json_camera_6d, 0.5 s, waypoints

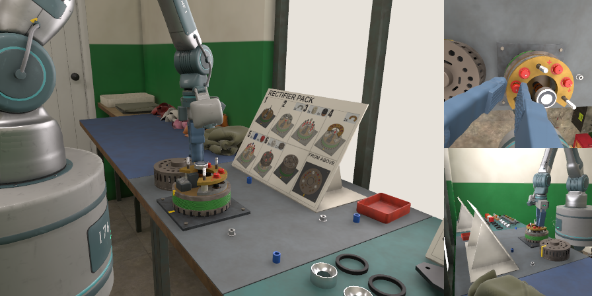R -65 24 929, 3 98 18, 23 17 -96, 20. Camera 399, 0 -96 -27
{"arm": {"position": [-0.065, 0.024, 0.929], "rotation": [0.972, -0.066, 0.224, 0.232, 0.167, -0.958], "gripper": 0.020}}

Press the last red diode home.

{"arm": {"position": [-0.065, 0.028, 0.931], "rotation": [0.972, -0.066, 0.224, 0.232, 0.167, -0.958], "gripper": 0.020}}
